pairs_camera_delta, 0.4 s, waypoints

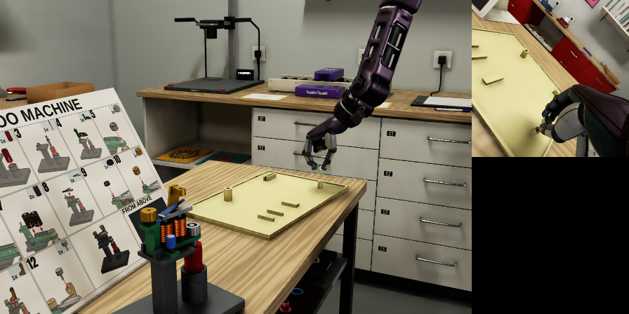R 189 18 1183, 0 96 27, -92 -11 38, 9, tips 13 29 104, 20 50 105, 5 52 105, -8 34 48, -18 34 43. Base. Camera 402, 0 -96 -27

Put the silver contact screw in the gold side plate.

position x=-32 y=-17 z=-77 rotation rx=-0.1 ry=-8.2 rz=-2.2 grip=-9 thumb thumb_x=+1 thumb_y=+11 thumb_z=-3 index index_x=-1 index_y=-4 index_z=-1 middle middle_x=+0 middle_y=-5 middle_z=-2 ring ring_x=+0 ring_y=+0 ring_z=+0 little little_x=+0 little_y=+1 little_z=+0 | base forward=+0 left=+0 turn_left=+0.0
